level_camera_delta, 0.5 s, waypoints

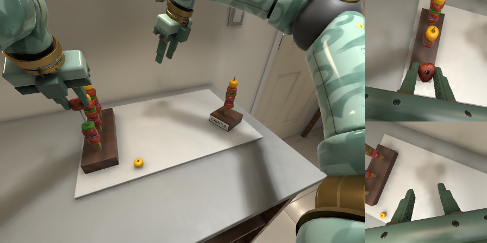R -58 152 529, -36 90 23, 54 0 84, 44. L -248 192 313, -16 90 40, 93 0 36, 29. Base. Head -37 39. Camera 402, 0 62 78, 100 0 0

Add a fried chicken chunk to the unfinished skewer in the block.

R500500500 L500548500500500500495
